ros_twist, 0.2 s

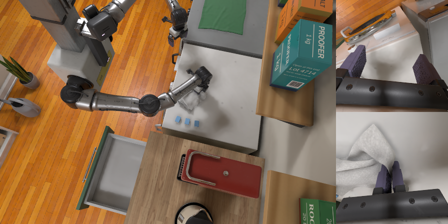R 636 43 866, -2 -5 -100, 44 90 -6, 7. L 446 298 972, 0 0 -100, 57 82 0, 94. Base. Camera 598 -535 2036, -8 32 -94, 97 24 0

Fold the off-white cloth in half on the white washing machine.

right_twist: {linear: {x: -0.001, y: -0.002, z: 0.001}, angular: {x: 0.02, y: 0.00, z: -0.01}}
right_gripper: {position: 0.006}
left_twist: {linear: {x: 0.000, y: 0.000, z: 0.000}, angular: {x: 0.00, y: 0.00, z: 0.00}}
left_gripper: {position: 0.094}
cmd_vel: {linear: {x: 0.000, y: 0.000}, angular: {z: 0.00}}
